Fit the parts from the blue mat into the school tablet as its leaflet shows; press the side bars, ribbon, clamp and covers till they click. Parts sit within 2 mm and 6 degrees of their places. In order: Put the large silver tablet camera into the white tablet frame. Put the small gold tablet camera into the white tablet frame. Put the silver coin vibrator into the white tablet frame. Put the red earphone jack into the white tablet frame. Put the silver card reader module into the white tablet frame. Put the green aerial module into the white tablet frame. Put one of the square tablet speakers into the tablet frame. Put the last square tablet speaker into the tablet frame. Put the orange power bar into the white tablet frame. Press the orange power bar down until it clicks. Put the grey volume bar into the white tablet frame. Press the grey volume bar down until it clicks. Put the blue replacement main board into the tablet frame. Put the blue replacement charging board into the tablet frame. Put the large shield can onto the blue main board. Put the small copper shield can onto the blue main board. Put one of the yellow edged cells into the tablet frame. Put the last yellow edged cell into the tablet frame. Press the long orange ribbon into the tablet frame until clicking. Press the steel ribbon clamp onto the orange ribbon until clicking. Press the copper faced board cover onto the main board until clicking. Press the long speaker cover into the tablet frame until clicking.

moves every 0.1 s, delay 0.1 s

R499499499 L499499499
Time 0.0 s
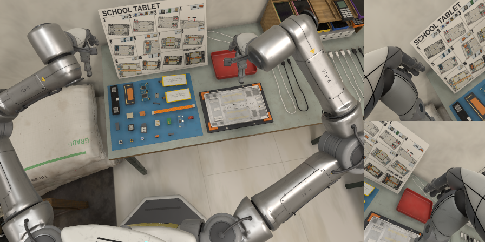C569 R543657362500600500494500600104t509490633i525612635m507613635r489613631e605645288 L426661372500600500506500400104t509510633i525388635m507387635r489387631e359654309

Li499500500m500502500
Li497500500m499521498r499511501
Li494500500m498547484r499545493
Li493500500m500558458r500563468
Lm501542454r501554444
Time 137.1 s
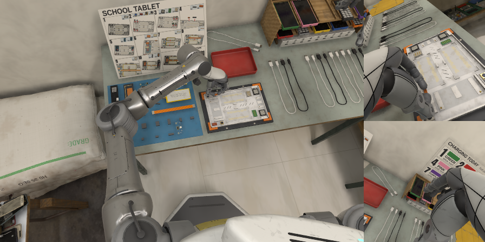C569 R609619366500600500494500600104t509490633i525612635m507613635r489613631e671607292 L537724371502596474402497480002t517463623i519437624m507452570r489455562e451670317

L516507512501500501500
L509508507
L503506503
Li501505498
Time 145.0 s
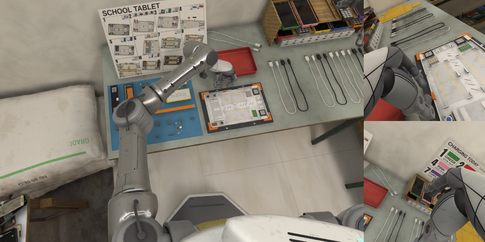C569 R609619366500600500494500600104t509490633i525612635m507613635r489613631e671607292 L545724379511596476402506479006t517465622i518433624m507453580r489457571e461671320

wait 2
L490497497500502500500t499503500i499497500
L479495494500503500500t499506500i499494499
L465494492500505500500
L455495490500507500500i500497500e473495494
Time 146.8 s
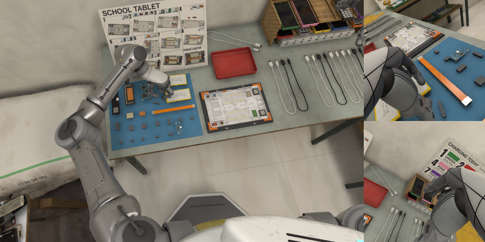C569 R609619366500600500494500600104t509490633i525612635m507613635r489613631e671607291 L475725367501597476401504512015t516471622i518427624m507453580r489457571e422667304

L493503498
hold
hold
hold
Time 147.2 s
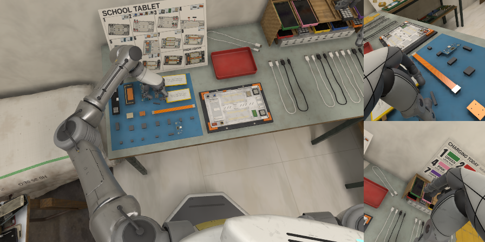C569 R609619366500600500494500600104t509490633i525612635m507613635r489613631e671607292 L471727366501597476401505515015t516471622i518427624m507453580r489457571e421667303

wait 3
L500500499
hold
hold
L500499499
hold
L500500498
L500505496
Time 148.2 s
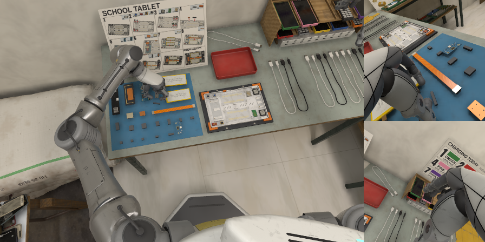C569 R609619366500600500494500600104t509490633i525612635m507613635r489613631e671607292 L471727366501597476401504515015t516471622i518427624m507453580r489457571e421667304

L501511494500501501500
L501513494
L500511496500501500500
L500508498
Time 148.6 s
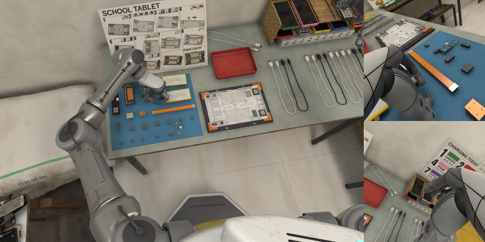C569 R609619366500600500494500600104t509490633i525612635m507613635r489613631e671607292 L471731365500597475401504516015t516471622i518427624m507453580r489457571e422669303

L500505498
L500502498
L500502498
Lt500499501i500502500
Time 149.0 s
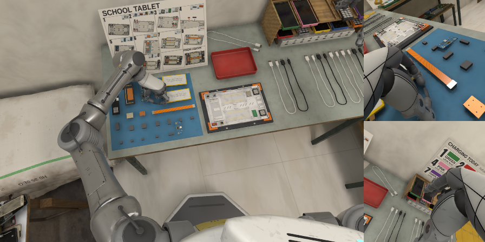C569 R609619366500600500494500600104t509490633i525612635m507613635r489613631e671607292 L471733365500597476401504516014t516471621i518427624m507453580r489457571e422670303

Lt500496501i500505500
Li500505500
Li501505500
Lt501496501i501505500
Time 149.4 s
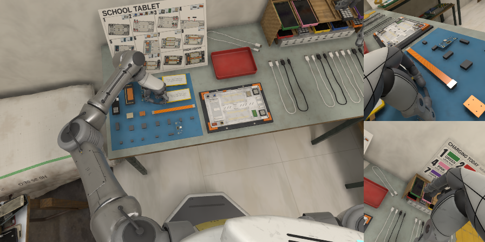C569 R609619366500600500494500600104t509490633i525612635m507613635r489613631e671607292 L471733365499597476401503516010t517469621i518431624m507453580r489457571e422670303

Li500501500
Lt501497501
Lt501497501
Lt501497501
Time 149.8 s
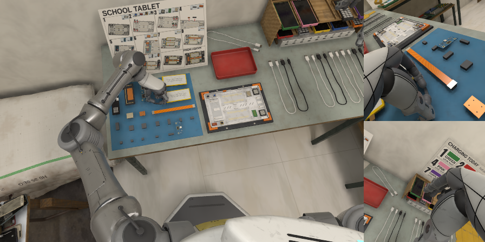C569 R609619366500600500494500600104t509490633i525612635m507613635r489613631e671607292 L471733365499597476401503516005t517465622i518433624m507453580r489457571e422670303

Lt500497501
Lt500497501
L500501498t500497501
L500500498t500496501
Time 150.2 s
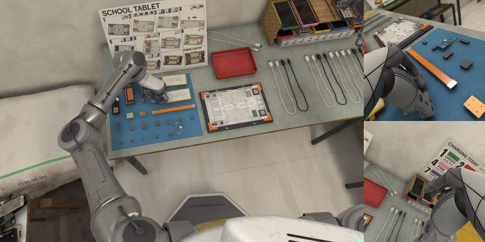C569 R609619366500600500494500600104t509490633i525612635m507613635r489613631e671607292 L471733365500597476401504516001t518460622i518432624m507453580r489457571e422670303

L500497498
L500493498t501496500
L500489498t500499499i500503499
L500487499t500496498i501506498m500500498r500500498
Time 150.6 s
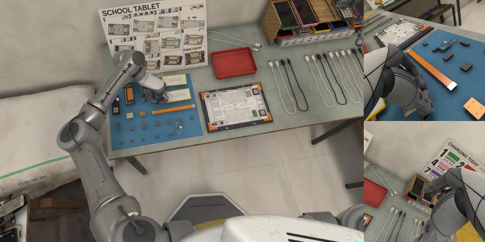C569 R609619366500600500494500600104t509490633i525612635m507613635r489613631e671607292 L472731364500597475401504516000t519456622i518433624m507453580r489457571e422670303

L500488499t500498500i500503500m499500500r500500501
L499492499i500504501r500500501
Li500504501m500500501r500500501
Li501505500
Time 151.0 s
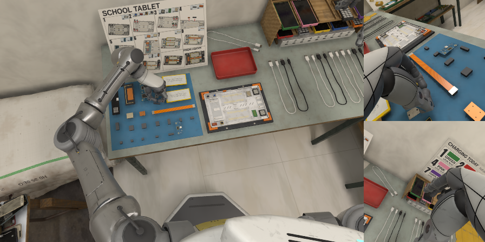C569 R609619366500600500494500600104t509490633i525612635m507613635r489613631e671607292 L471728364499597475401504516000t519454622i519437624m506453580r489457572e421668303

Li501506499
Li500502499
Lt500496499i500504498m500500499r500500499
Lt501494498i501505497m500500496r500500497
Lr500500497
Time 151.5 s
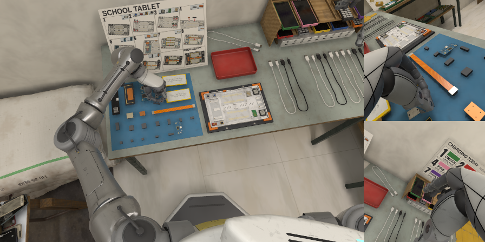C569 R609619366500600500494500600104t509490633i525612635m507613635r489613631e671607292 L471728364500597475401504516000t519454622i519441624m507453579r489457571e421668303

L500499499t500496498
L501497502t499501499i500500498m500501500
L501496505t498512500i499492499m500500502r500500502
L500497504t497518501i498486500r500500503
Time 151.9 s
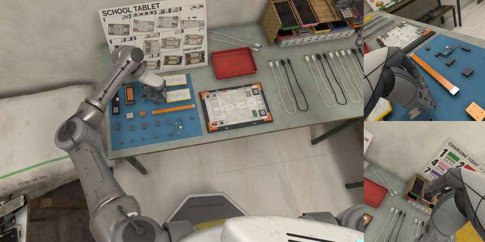C569 R609619366500600500494500600104t509490633i525612635m507613635r489613631e671607292 L472727365500597475401504516000t519454622i519441623m507454576r489457568e421668303

Lt497516501i498487501m500500502
Lm500500502
Lm500499502
hold
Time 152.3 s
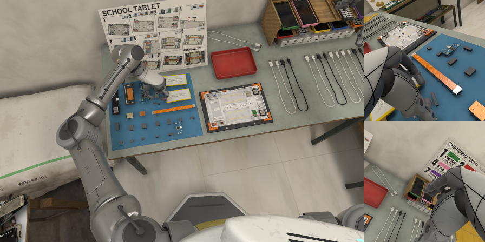C569 R609619366500600500494500600104t509490633i525612635m507613635r489613631e671607292 L472727366500597475401504516015t516471623i517427624m507454579r489457571e422668304

hold
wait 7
L499505496e501500501
L498512494
L498513494
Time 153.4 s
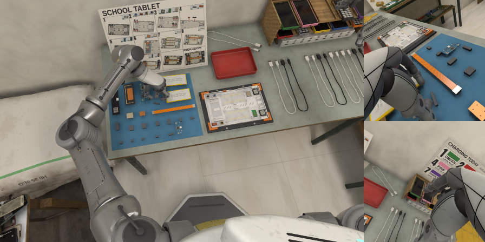C569 R609619366500600500494500600104t509490633i525612635m507613635r489613631e671607292 L472728366500597475401504516016t516472623i517426624m507453580r489457571e422667304

L498512496
L499508497
L500505498
hold
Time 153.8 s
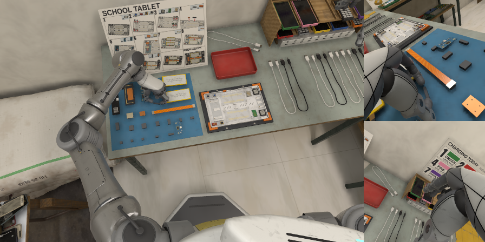C569 R609619366500600500494500600104t509490633i525612635m507613635r489613631e671607292 L471733364500597475401504516016t516472623i517426624m507453580r489457571e422670303

hold
Lt500497500i500502500
Lt501494500i501505500
hold
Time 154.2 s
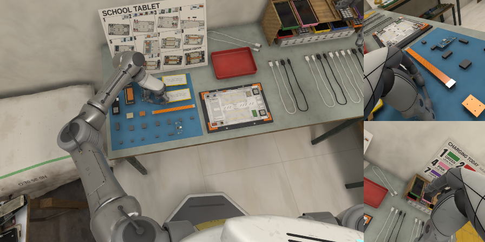C569 R609619366500600500494500600104t509490633i525612635m507613635r489613631e671607292 L471734364500597475401504516016t516472623i517427624m507453580r489457571e422670303

Lt500497500i500502500
Lt500497499i500503499
Lt501494498i501505498m500500496r500500497
Li501505498
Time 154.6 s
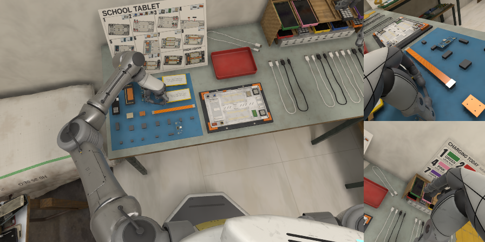C569 R609619366500600500494500600104t509490633i525612635m507613635r489613631e671607292 L471734364500597475401504516012t516469623i518429624m507453580r489457571e422670303

Lt501494498i501506498r500500497
Lt500495499i500504499m500500497r500500497
Lt500496499m500500497r500500497
Lr500499498
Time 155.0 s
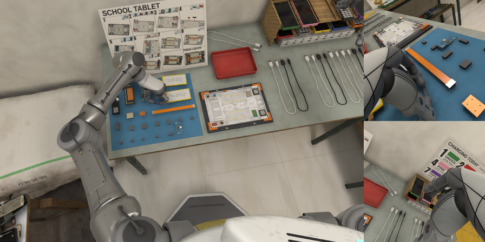C569 R609619366500600500494500600104t509490633i525612635m507613635r489613631e671607292 L471734364500597475401504516011t517468623i518429624m507452575r489457567e422670303

Lr500499499
L500498499
L500496499
L499492499
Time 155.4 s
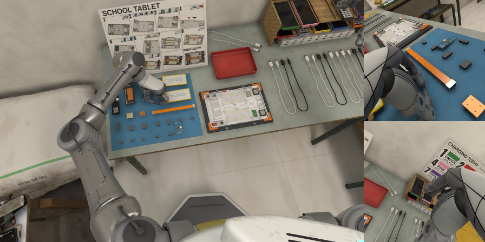C569 R609619366500600500494500600104t509490633i525612635m507613635r489613631e671607292 L471733364500597475401504516011t517468623i518429624m507453573r489456565e422670303

L499488499
L500487499
L500488498
L500492499
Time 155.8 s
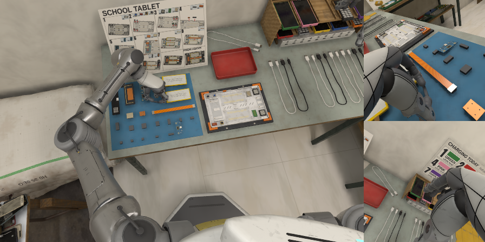C569 R609619366500600500494500600104t509490633i525612635m507613635r489613631e671607292 L471729364500597475401504516011t517468623i518429624m507453573r489456565e421668303

hold
L500499499
hold
hold
L508496501500499500500
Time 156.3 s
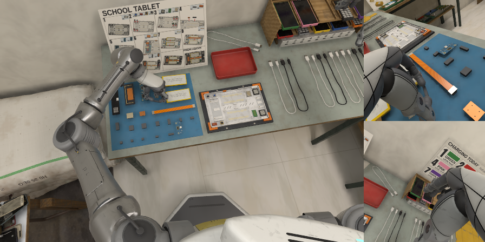C569 R609619366500600500494500600104t509490633i525612635m507613635r489613631e671607292 L471728364500597475401504516011t517468623i518429624m507453573r489456565e420668303

L519493503500497500500
L533492505500496501500
L543493507500495501500e519499514
L550494509500494501500
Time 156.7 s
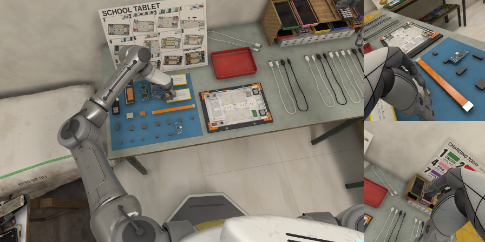C569 R609619366500600500494500600104t509490633i525612635m507613635r489613631e671607292 L482725366500597475401503512011t517468623i518429624m507453573r489456565e423668305

L552494509501494501500
L554496509501495501500
L554496509500495501500t500495499
L554497509500494501500i501505498m500500499r500499499
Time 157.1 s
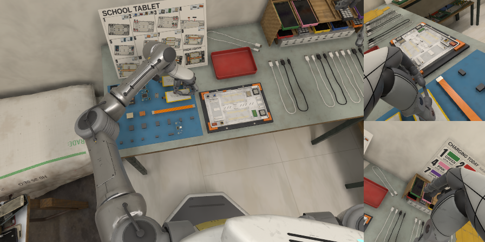C569 R609619366500600500494500600104t509490633i525612635m507613635r489613631e671607291 L505724370500597475400501503011t517468623i518429624m507453573r489456565e434668311

L554497510501494501500t500494499m500500498r500499498e536498517
L554499509501494501500t500494498i501506498r500499498e538497516
L554499510501494501500t500494498m500499498
L553500509501494501500t500494498r500500499
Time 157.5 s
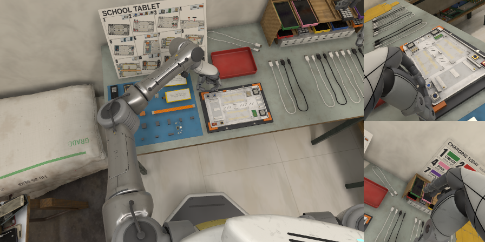C569 R609619366500600500494500600104t509490633i525612635m507613635r489613631e671607292 L529723374500596474400498495011t517468623i518429624m507453571r489455563e450668318

L551502509501494501500t500494498r500500499
L545504508501494500500
L536506506501494500500
L524507504501496501500
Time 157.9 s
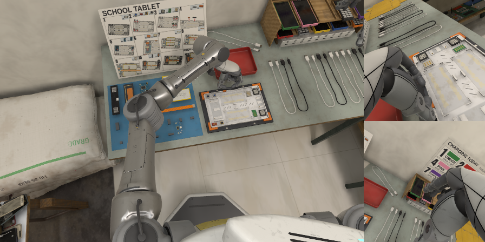C569 R609619366500600500494500600104t509490633i525612635m507613635r489613631e671607292 L551725378501596473401497486011t517468623i518429624m507452570r489454562e469667322

L514508502501498501500
L506506500
L501503499501499499500t500495499i501505498m500500499
Lt500496499i501504498m500501500r500500501
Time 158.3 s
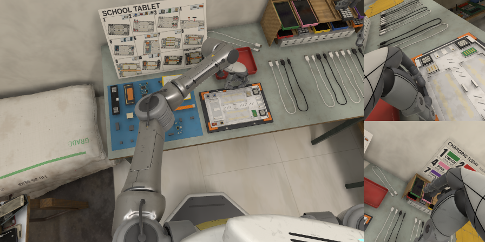C569 R609619366500600500494500600104t509490633i525612635m507613635r489613631e671607292 L557728379501596474402496483011t517468623i518429624m507452570r489454562e478668322

Lt500496499m500501502
Lt500496499r500501502
Lt500496499m500500502
hold
hold
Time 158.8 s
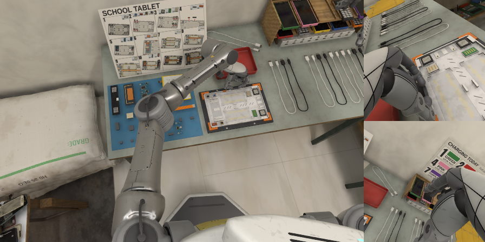C569 R609619366500600500494500600104t509490633i525612635m507613635r489613631e671607292 L557728379501597474402497483011t517468623i518429624m507452572r489455564e478668322

hold
hold
L498498498
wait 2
L499499498
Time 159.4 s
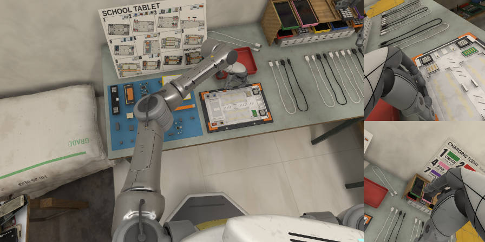C569 R609619366500600500494500600104t509490633i525612635m507613635r489613631e671607292 L557728379501597474402497483011t517468623i518429624m507452573r489455564e477668322

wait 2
L499500498500499500500
L499501498
L498502498
L499502499
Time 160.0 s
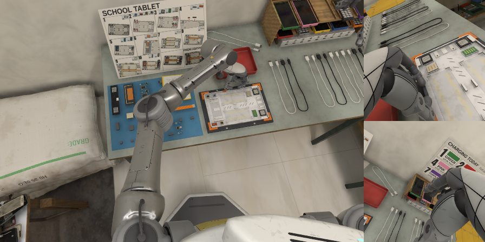C569 R609619366500600500494500600104t509490633i525612635m507613635r489613631e671607292 L557729379502597474402497482011t517468623i518429624m507452573r489455564e477669322

L500501499
L500500499501499499500
L499501498501499496500
L497501498501500493500
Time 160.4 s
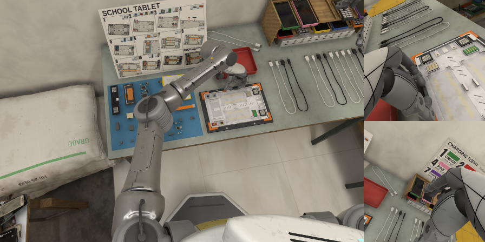C569 R609619366500600500494500600104t509490633i525612635m507613635r489613631e671607292 L557730379503597475402498481011t517468623i518429624m507452573r489455564e477669322

L497500498e497502499
L498501498501500498500
L499501498
L499502498
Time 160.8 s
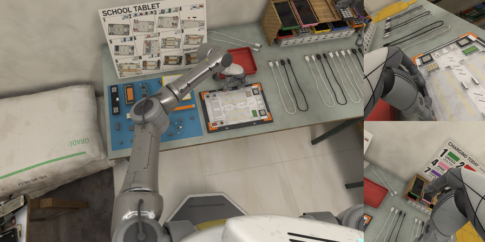C569 R609619366500600500494500600104t509490633i525612635m507613635r489613631e671607292 L557730379509597476402504481011t517468623i518429624m507452573r489455564e474671321

hold
Li500505499m500500501r500500501
Lt500496499m499500500
Lt501495499i501506498m500500499r500499499
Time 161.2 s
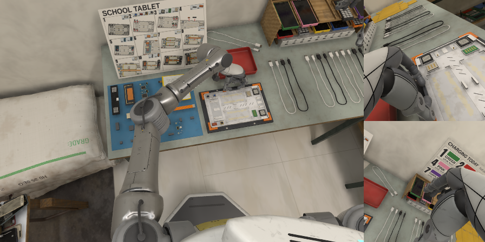C569 R609619366500600500494500600104t509490633i525612635m507613635r489613631e671607292 L557730379509597476402504481011t517468622i518429624m507452573r489455565e474671321

Li501507498m500500498r500499498
Lm500500498
Lt501496499i501505498
Lt500499500i500502500m500500501
Lt500501500i500499500r500500501
hold
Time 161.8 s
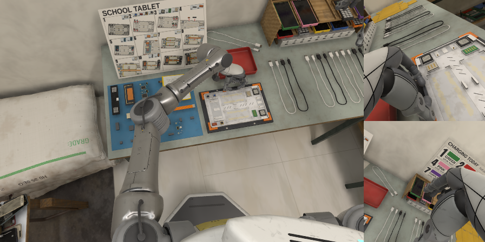C569 R609619366500600500494500600104t509490633i525612635m507613635r489613631e671607292 L557730379509597476402504481011t517468622i518429624m507452571r489455563e474671321

Lt500501500i500498500
Lt500502500i500498500
Lt499503500i499496500
Lt499504501
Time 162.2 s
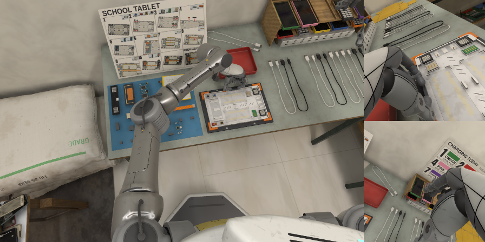C569 R609619366500600500494500600104t509490633i525612635m507613635r489613631e671607292 L557731379509597476402504481011t517468621i518428623m507452572r489454564e474671321

L500500499i499496501
L499497499t499504501i500497501
L499495498
Li500501500m500500501r500501501
